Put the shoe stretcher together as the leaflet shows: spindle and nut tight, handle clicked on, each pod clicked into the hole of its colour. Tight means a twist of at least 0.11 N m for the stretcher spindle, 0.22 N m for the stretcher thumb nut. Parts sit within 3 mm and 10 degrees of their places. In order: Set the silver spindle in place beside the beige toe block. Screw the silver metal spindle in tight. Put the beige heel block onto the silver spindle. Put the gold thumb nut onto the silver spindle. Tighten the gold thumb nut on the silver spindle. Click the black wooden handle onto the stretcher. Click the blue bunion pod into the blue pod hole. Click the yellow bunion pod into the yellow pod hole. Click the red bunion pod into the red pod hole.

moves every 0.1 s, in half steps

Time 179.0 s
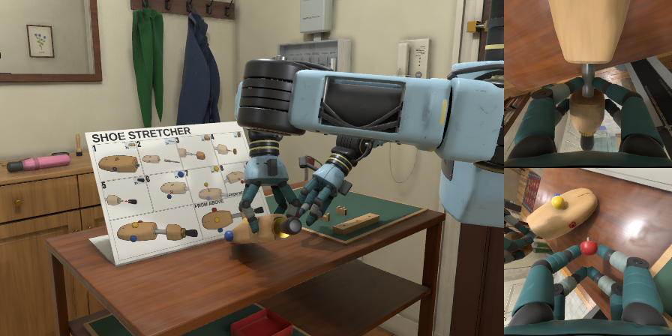C512 R530581491440570462512555583018t518485630i519518631m481504630r481494630e622522550 L508574452505594466595506532009t519513630i519487630m481468631r481531631e505512395

R468522475591432553500
R469532479585438546500
R467538484575446538500
R463538485554462525500
R460530484
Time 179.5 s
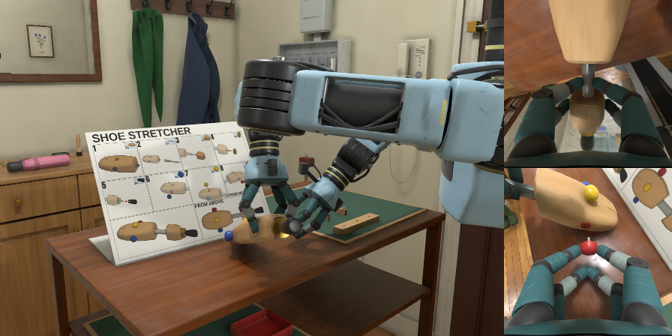C512 R524587486433570474467503594018t518485630i519518631m481504630r481494630e611526550 L508574452505594466595506532009t519513630i519487630m481468631r481531631e505512395

R468520488
hold
Rt500510496i500483493m500485492r500515492
Rt500506499i500489497m500491496r500509496
R497504500500500500500t500505499i500491497m500493497r500507497
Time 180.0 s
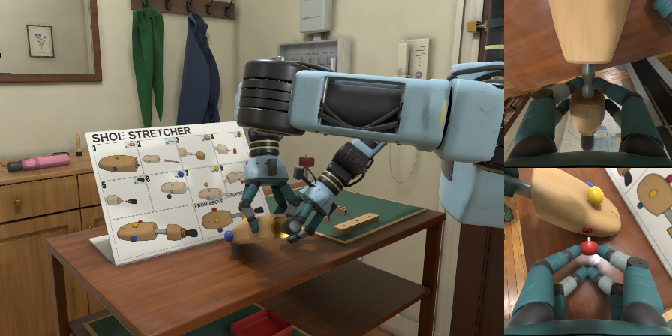C512 R521589485433569475466500594018t518484631i519519631m481505631r481493630e606527550 L508574452505594466595506532009t519513630i519487630m481468631r481531631e505512395

hold
hold
hold
R496504498500500503500
R495508497498502504500
R493512495498504507500
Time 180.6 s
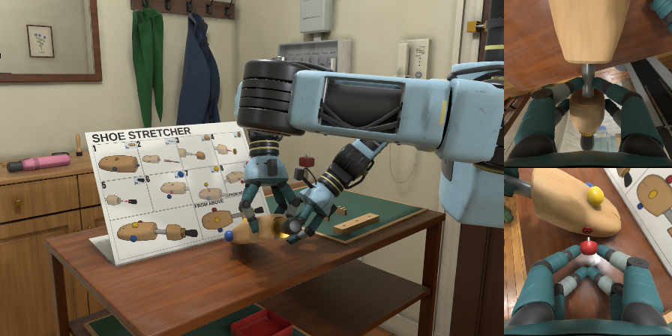C512 R521589485431568475466500594019t518484631i519519631m481505631r481493631e606528550 L508574452505594466595506532009t519513630i519487630m481468631r481531631e505512395

R491514492498504507500
R488514492498502507500e521530497
R488512492498502507500e523532496
R486508493e520528496
R486504496
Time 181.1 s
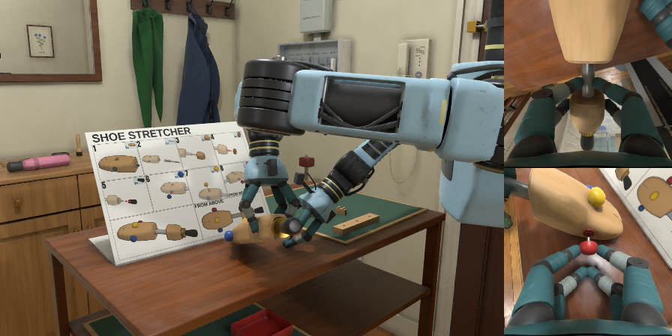C512 R519591483428565476468500595019t518484631i519519631m481505631r481493631e606533549 L508574452505594466595506532009t519513630i519487630m481468631r481531631e505512395

R485504495
R486504496
R486504496
R486502496
R486502496
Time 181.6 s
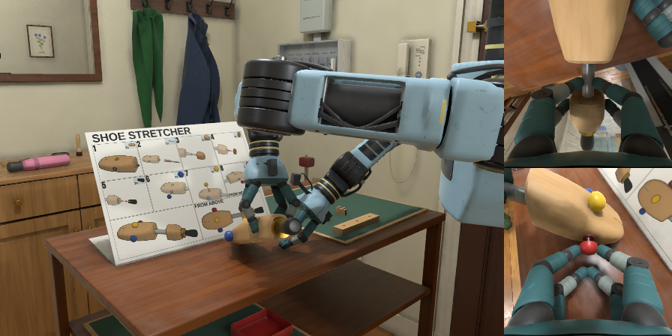C512 R517591483428564476468500595019t518484631i519519631m481505631r481493631e605535548 L508574452505594466595506532009t519513630i519487630m481468631r481531631e505512395

R486502496
R486502496
R486502496
R486502496
R486500496
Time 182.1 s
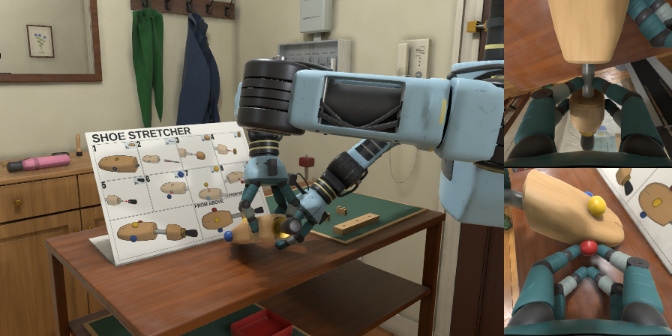C512 R515591482428564476468500595019t518484631i519519631m481505631r481493631e602535548 L507574452505594466595506532009t519512630i519487630m481468631r481531631e505512395

R485500495m500492496r500508496
R485500495t500508497i500489496m500490495r500510495
Rt500509497i500486495m500488494r500512494
Rt501510496i500484494m500486492r500514493
R500502500t501511496i500481493m500484491r500516492 L497500500500500500500
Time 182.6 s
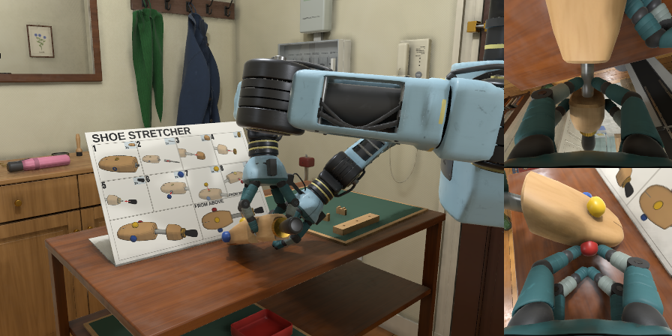C512 R513591482428565476468500595018t518485631i519519631m481504630r481493630e601536547 L507574452505594466594507533009t519512630i519487631m481468631r481531631e505512395

R500502500
hold
hold
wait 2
R505502503t500512496i500480492m500483491r500518491
R514502507
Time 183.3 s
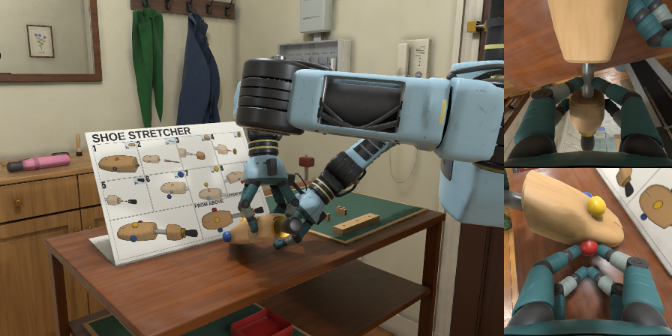C512 R514591482428564476468500595018t518484631i519518631m481504630r481494630e601536547 L507574452505594466594506533009t519512630i519487630m481468631r481530631e505512395

R515502505t500512495m500483490
R510502505
Li499522490m499534486
hold
hold
R519496507t500507498i500491497m500491496r500509496
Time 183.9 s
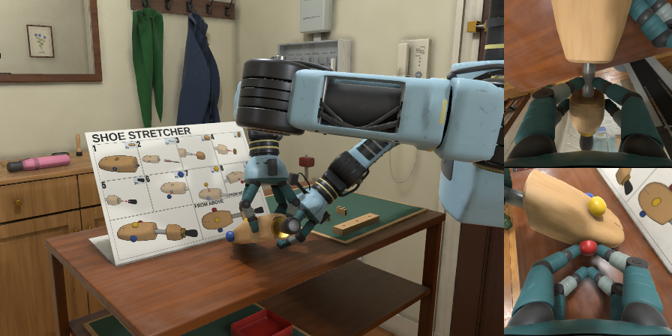C512 R516591482428564476468500595018t519484631i519518631m481504630r481494630e603535548 L508574452505594467595506532009t519513630i519488631m481468631r481530631e505512395

R537486515496502498500t500501500i500501500m500501500r500501500
R548472522480514489500t500498500i500502500m500502500r500498500
R544458523460528482500t500495500i500505500m500505500r500494500
R531456521444540472500t500485500i500515500m500521500r500480500
R519456518436546466500t500490500i500510500 L494502500497496500500
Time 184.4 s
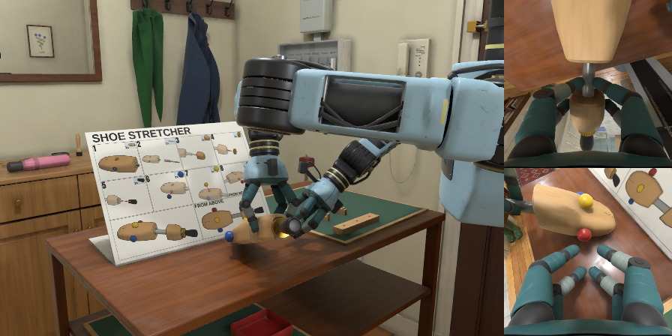C512 R523586486429565474477513596023t519481631i519520631m481508631r481490631e614530550 L507574452505594467594506532009t519513630i519488631m481468631r481531631e505512395

R510460515432550461500i500506500r500485500 L494502500500484500500
R507462515432552461500 L496502498503466500500
R507466515433552460500 L497506497505440503500
R507468518435554459500 L497510497507420505500
R506470519438554456500m500501500 L496514498507406508500
